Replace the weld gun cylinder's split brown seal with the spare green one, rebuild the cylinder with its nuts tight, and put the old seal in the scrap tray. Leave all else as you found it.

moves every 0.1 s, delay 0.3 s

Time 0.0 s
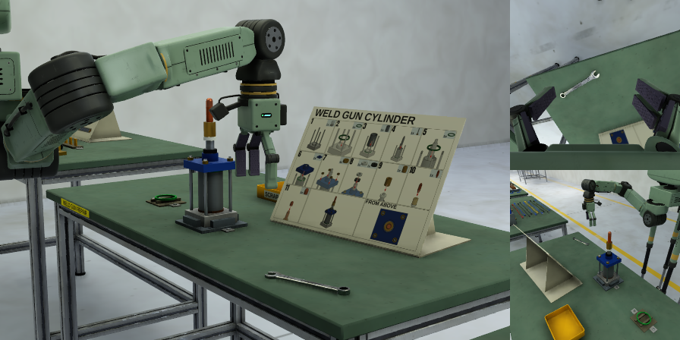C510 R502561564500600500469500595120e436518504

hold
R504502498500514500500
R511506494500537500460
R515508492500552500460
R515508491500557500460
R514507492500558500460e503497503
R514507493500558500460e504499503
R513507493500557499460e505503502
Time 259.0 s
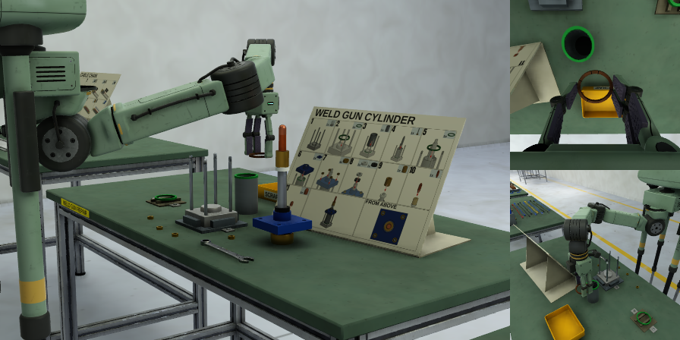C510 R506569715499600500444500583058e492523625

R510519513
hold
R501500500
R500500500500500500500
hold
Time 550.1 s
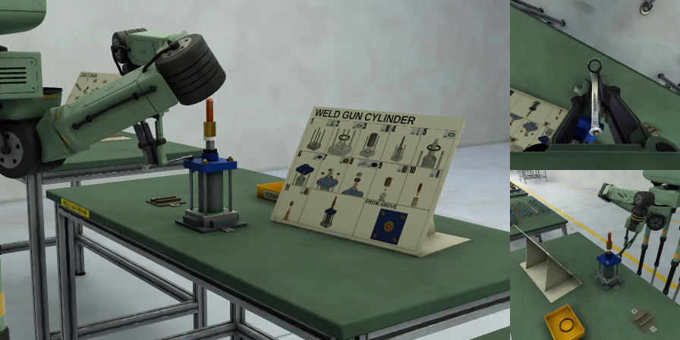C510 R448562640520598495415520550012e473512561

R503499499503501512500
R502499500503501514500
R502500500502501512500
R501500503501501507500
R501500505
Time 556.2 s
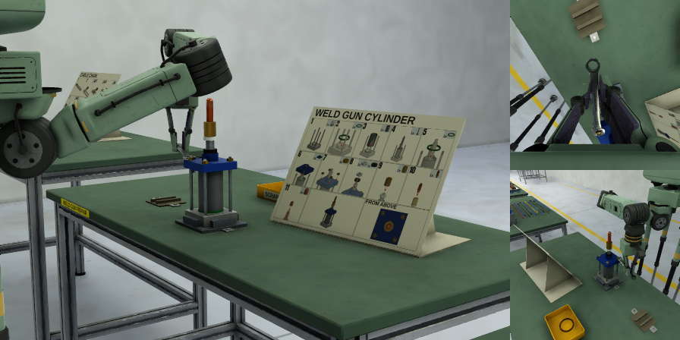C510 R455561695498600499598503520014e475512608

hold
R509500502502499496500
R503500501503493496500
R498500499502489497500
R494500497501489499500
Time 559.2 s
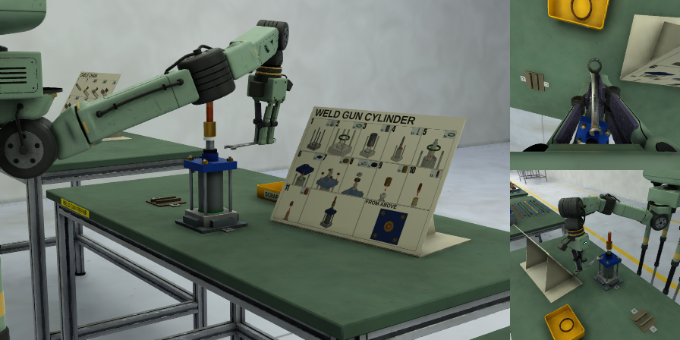C510 R507558692490599506573511432012e477517609

hold
R500499500499500500500
R500499500
hold
hold
hold
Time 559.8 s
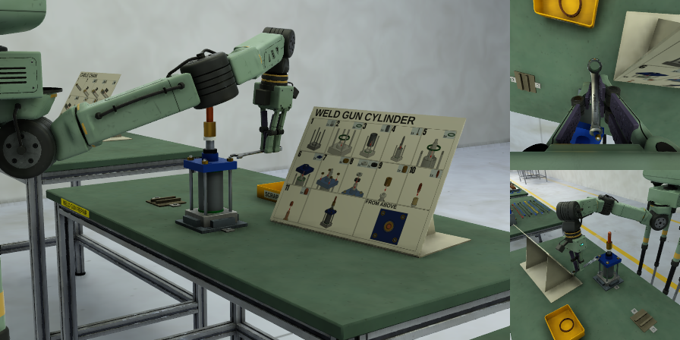C510 R509561689491599505573510432012e479518605

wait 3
R500499495502502504500
R500498491504503507500
R500499489504503507500
R498501491502502505500
R498503495
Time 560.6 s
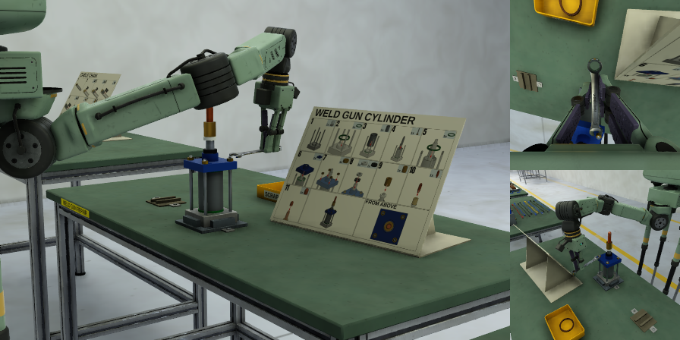C510 R509561688488599507571513431012e479519604

R499503498500500501500
R500502500
R500501500
R499501501
R497500501500500499500
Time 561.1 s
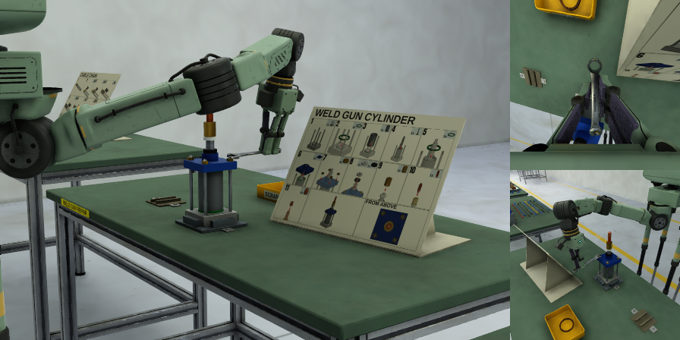C510 R508561684482598510569520430012e480521599

R497499501497500494500
R497498502494501489500
R498499502493501488500
R498499501494501490500
R498500498496501494500
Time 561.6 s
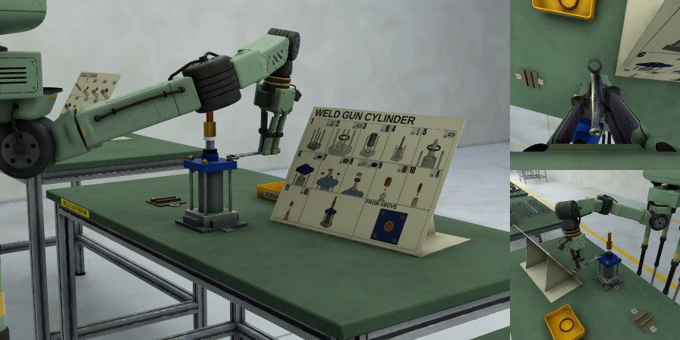C510 R508561685488599507570514430012e480520599

R498499496
hold
R499500499500500500500
hold
hold
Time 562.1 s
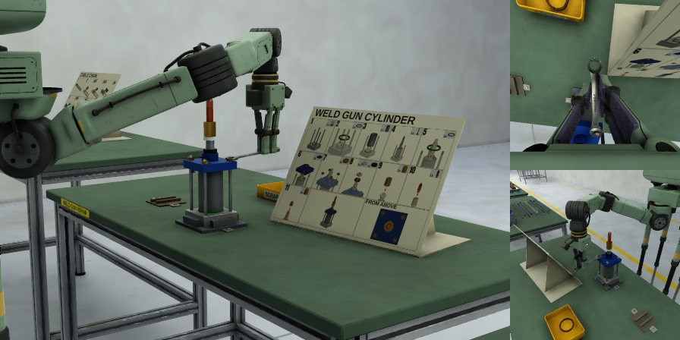C510 R507561684500600500570500429013e478515600

R501499498500502500500
R504499495500506500500
R510500487500516500500
R515500480500525500500
R517500475500529500500
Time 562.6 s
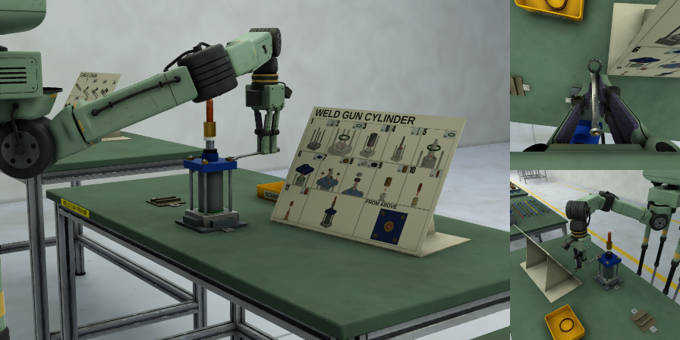C510 R507561683500600500569500428012e478515599

R514499473500530500500
R511500472499530500500
R508500470499530500500
R504499470499530500500e499500474
R502499468499531500500e500505471
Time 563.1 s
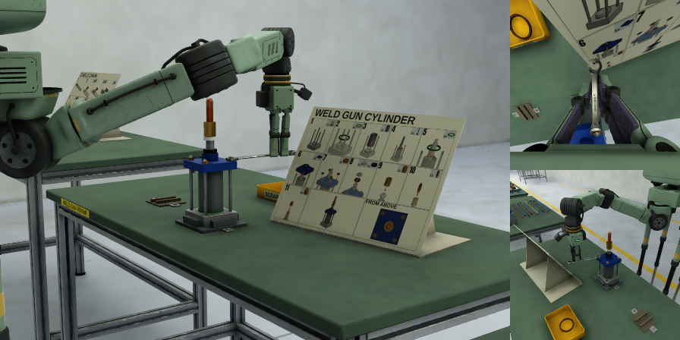C510 R514561672500600501529501404013e478513591

R498500468499531501500
R495500469499530501500
R491500470499530501500e495502471
R488500470499531501500e495505471
R484500472499531502500
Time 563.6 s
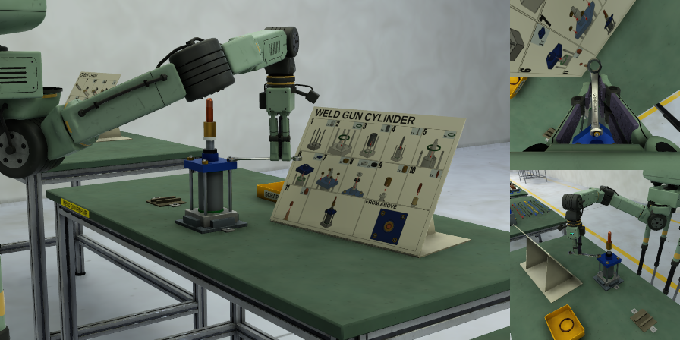C510 R515561656501600501475501403013e477513576

R481500473498532502500e491499473
R478499476498531502500e493503475
R476500478499531502500e490499476
R474500481499531502500e486491478
R473500484499530502500e488494481
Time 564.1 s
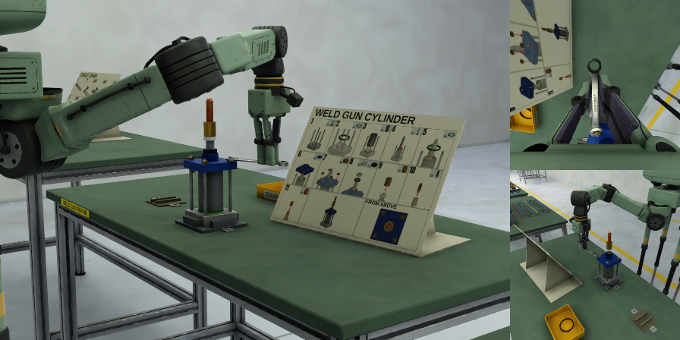C510 R508561642501600501428501430013e473512560

R482499490499519502500e494499489
R491499495e499502496
hold
R497499498499502502500
hold
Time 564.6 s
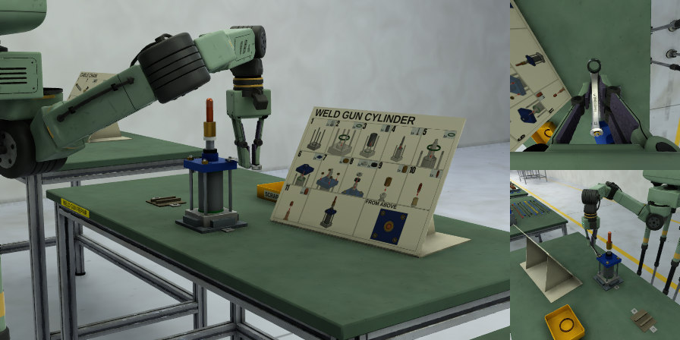C510 R498561635501600501406502466013e468511549

R498500499499501501500
R503500500499496501500
R507500502499492501500
R509499500500493501500
R508499496500496500500
R510496491
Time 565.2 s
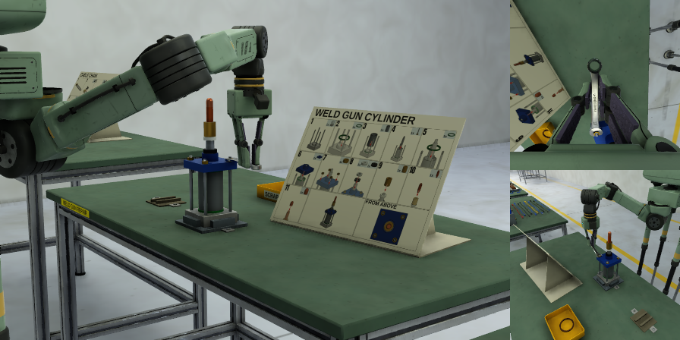C510 R498561635500600500407500463013e468512550

R514494490
R517493499501496500500
R521493510501493500500
R526493523502484499500
R529493531503475499500
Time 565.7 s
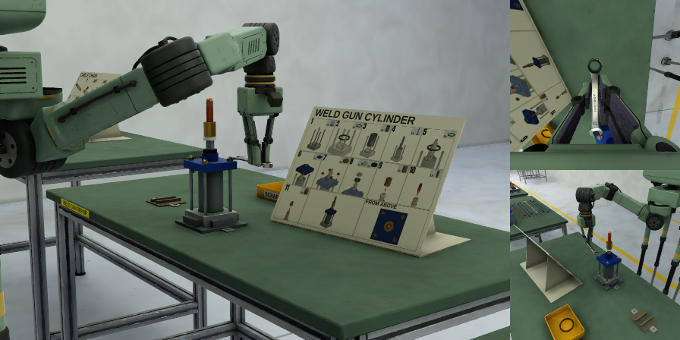C510 R504560632500600500409500458013e469512550

R527496536504466499500
R522500537504460498500
R517505540505455497500
R512509538505455497500
R505510529505465497500
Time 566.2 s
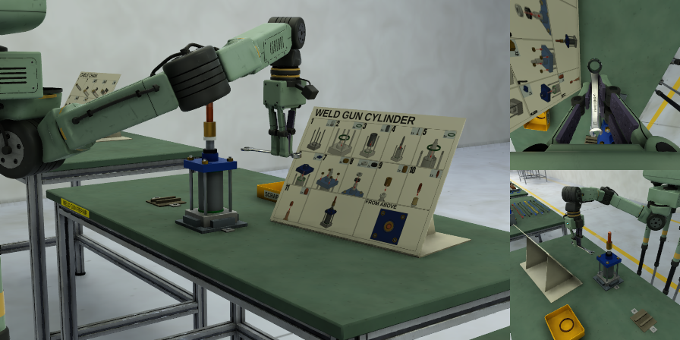C510 R518557646499600504435502424013e476516564

R499508517503479498500
R497504508502490499500
hold
hold
hold
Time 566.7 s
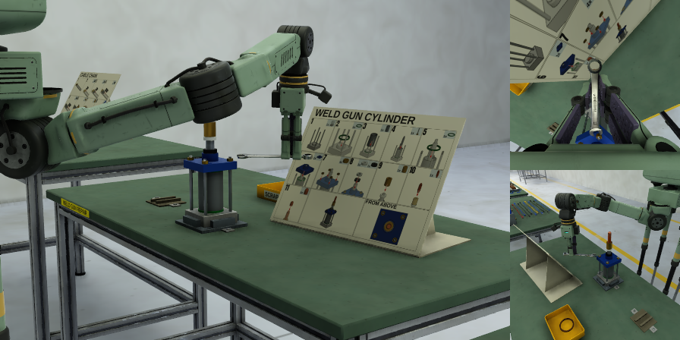C510 R521561660498600510489509401013e481522577

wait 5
R493500497506501501500
R487500494511502502500
R490501494
R496502497503500501500
R500503501
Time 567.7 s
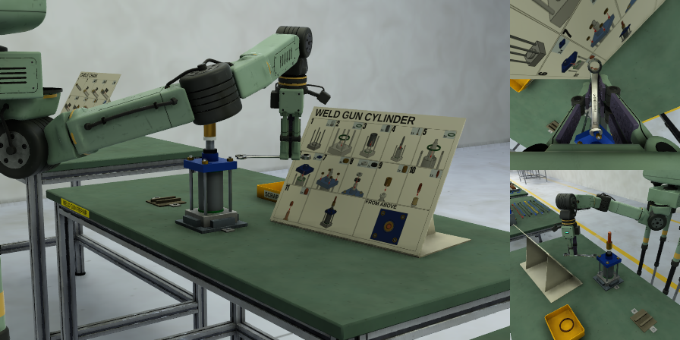C510 R520561660498599513490513401013e481524575

hold
R500500501
R499500503499501500500
R499500503494500499500
R499499503488500498500
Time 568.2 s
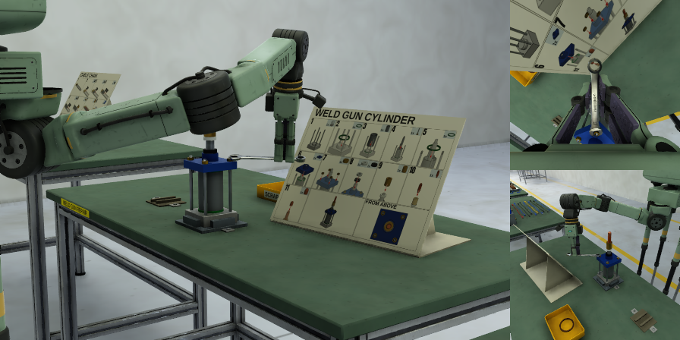C510 R518562659497598520488520403012e480526569

R499498502486501497500
R499498501488501497500
R498499500493501498500
R496500499
hold
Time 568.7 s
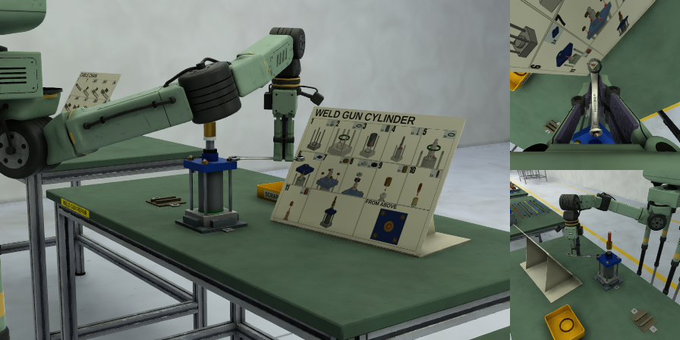C510 R517562660499600506489506401012e480522576

hold
hold
R499500498500502501500
R498499495500505501500
R496499486500513500500e499501487
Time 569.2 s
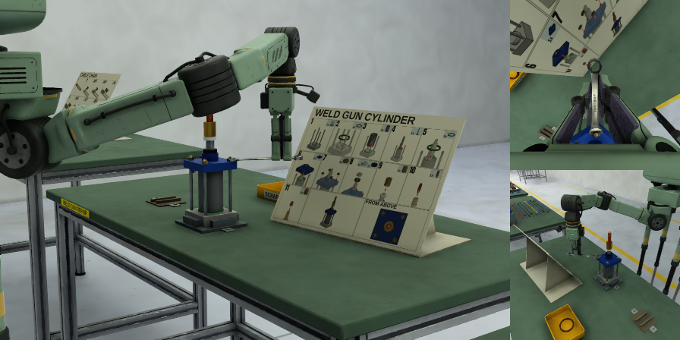C510 R516562660501600500488500401013e480520579

R495499479500521500500
R491500472499527501500
R488500470498529501500
R486500472498528502500
R483500473498528502500
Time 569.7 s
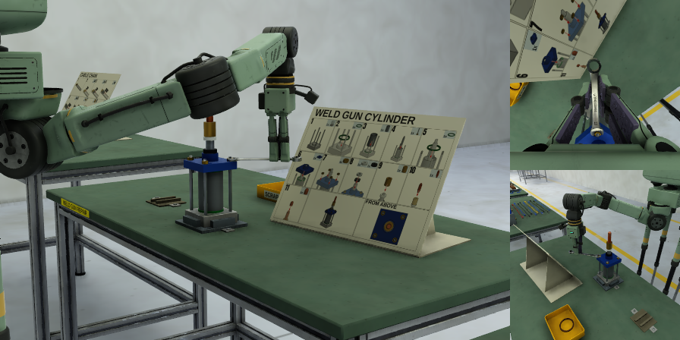C510 R515561654501600502468502405013e479520574

R480500474499529502500
R478500477499528503500
R476500479498528503500
R476500481498526503500
R482500487499518503500
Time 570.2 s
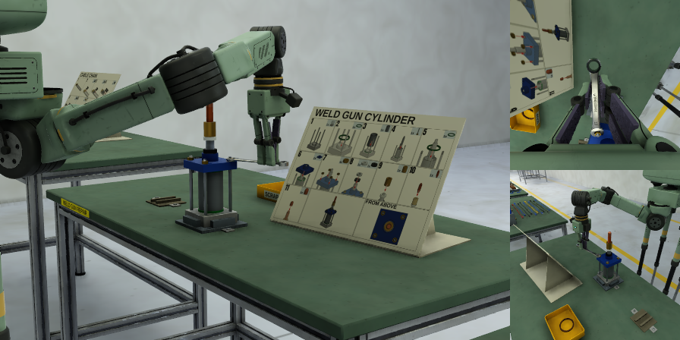C510 R508561642502600502428503431013e474516559

hold
hold
hold
R491500495499506502500
R488500493499510502500
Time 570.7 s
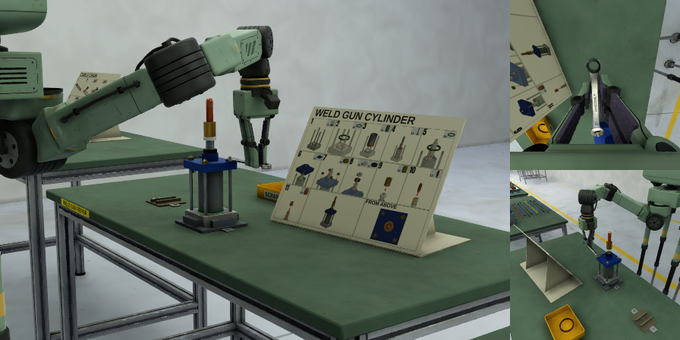C510 R502561637502600501412502453013e470513552

R489500494
hold
hold
R490500495498507503500
R487500494499510502500
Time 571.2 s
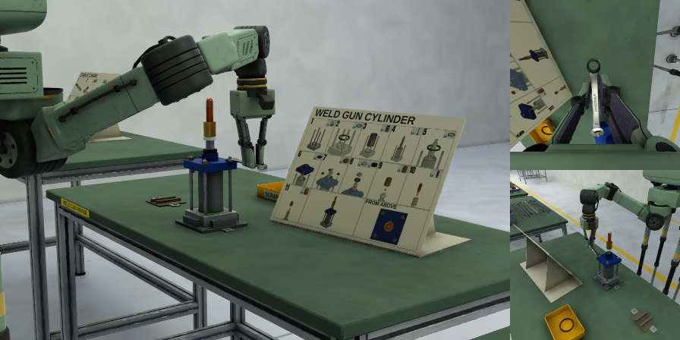C510 R500561636502600501409503459013e468512550

R489500495499508502500
hold
hold
R490500496499506502500
R487500495499510502500e497499496
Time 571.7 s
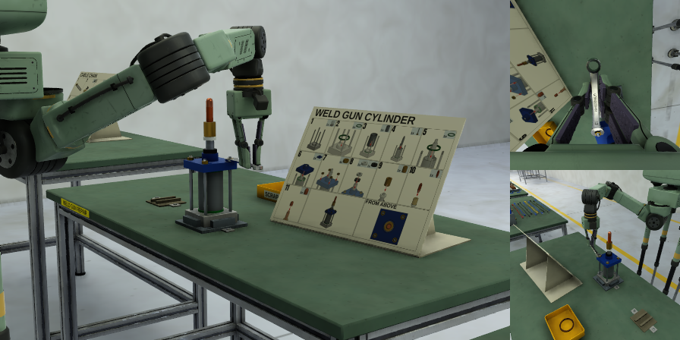C510 R498562635502600501406503466013e467511549

R488500495
hold
hold
R489499496499507503500
R486499495499510503500
